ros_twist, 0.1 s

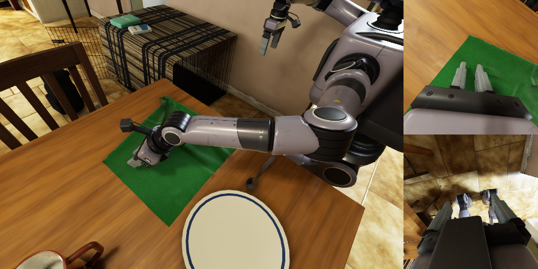R 403 18 889, 0 0 -100, 0 -100 0, 94. L 378 765 800, 54 33 -78, 51 -86 -1, 24. Camera 40 888 1278, 42 -51 -75, -73 -68 6

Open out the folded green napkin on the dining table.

right_twist: {linear: {x: 0.000, y: 0.000, z: 0.000}, angular: {x: 0.00, y: 0.00, z: 0.00}}
right_gripper: {position: 0.094}
left_twist: {linear: {x: 0.008, y: 0.005, z: -0.005}, angular: {x: 0.00, y: 0.00, z: 0.04}}
left_gripper: {position: 0.024}
